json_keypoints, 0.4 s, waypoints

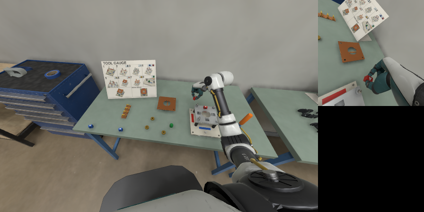R 537 -374 999, 0 -1 -100, 93 36 -1, 3, tips 15 33 124, 17 57 125, 6 45 62, -10 43 56, -22 42 51. Base. Head -12 48. Camera 74 -21 1502, 65 -14 -75, -21 -98 0
{"arm": {"points": [537.6, -372.4, 1118.8, 526.5, -378.1, 998.8, 548.3, -369.6, 998.7], "thumb": [15.4, 32.9, 124.0], "index": [17.3, 57.5, 125.4], "middle": [6.5, 45.4, 62.5], "ring": [-10.1, 43.1, 55.9], "little": [-21.9, 41.5, 50.6]}, "base": [0.0, 0.0, 0.000], "head": [-0.210, 0.838]}

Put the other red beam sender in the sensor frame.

{"arm": {"points": [490.8, -374.9, 1106.1, 483.3, -382.9, 986.2, 496.7, -368.1, 986.0], "thumb": [17.9, 49.1, 118.9], "index": [19.0, 41.3, 119.2], "middle": [6.5, 44.6, 63.1], "ring": [-10.2, 43.3, 55.8], "little": [-21.5, 41.5, 50.6]}}
